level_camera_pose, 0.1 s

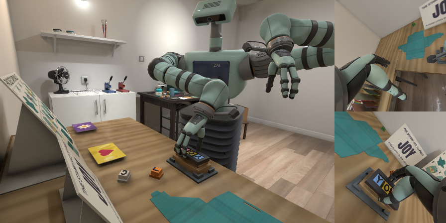R 78 238 473, -3 100 2, -79 -1 -61, 45, tips 13 9 104, 18 67 105, 3 67 105. L 300 49 464, 0 100 0, 9 0 100, 81, tips 13 10 103, 18 -89 104, 3 -90 105. Base. Camera 290, 1 24 97, 100 -3 0
R520559368497600502421499439045t500500500i500500500m500500500 L575512366500600500509500600081t500500500i500500500m500500500 B500500500

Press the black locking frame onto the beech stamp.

R520560368497600502421498439030t500515498i500490499m500494499
